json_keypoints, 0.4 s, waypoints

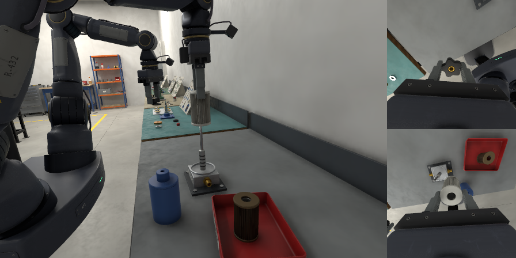R 506 -28 1143, 0 0 -100, 0 -100 0, 53. L 358 280 1091, 0 0 -100, -50 -87 0, 44. Base. Camera 435 -580 1205, 9 96 -28, 99 -11 -6
{"right": {"points": [506.1, -28.1, 1262.6, 505.5, 8.3, 1142.5, 505.5, -64.8, 1142.6]}, "left": {"points": [358.0, 280.3, 1210.6, 341.6, 252.7, 1090.6, 373.6, 308.1, 1090.5]}, "base": [0.0, 0.0, 0.000]}

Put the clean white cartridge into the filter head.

{"right": {"points": [511.2, 32.0, 1258.3, 511.1, 65.7, 1138.4, 511.1, -1.5, 1138.3]}, "left": {"points": [358.0, 280.8, 1210.6, 344.0, 257.5, 1090.6, 371.1, 304.4, 1090.6]}, "base": [0.2, 0.1, 0.000]}
